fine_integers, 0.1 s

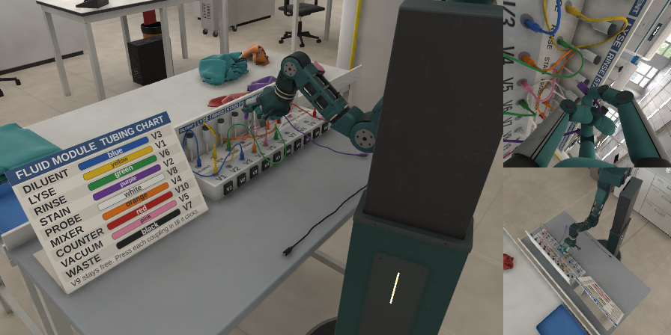R 166 528 1075, 24 82 -52, 25 47 85, 15, tips 0 30 105, 9 5 150, -6 4 149. Base. Camera -898 16 1625, 76 36 -54, 43 -90 0
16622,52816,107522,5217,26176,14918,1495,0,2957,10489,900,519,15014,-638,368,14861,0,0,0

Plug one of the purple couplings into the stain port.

18138,54300,105682,3728,26103,14205,11,0,2948,10496,-94,-35,14405,450,-309,14113,1,0,-5
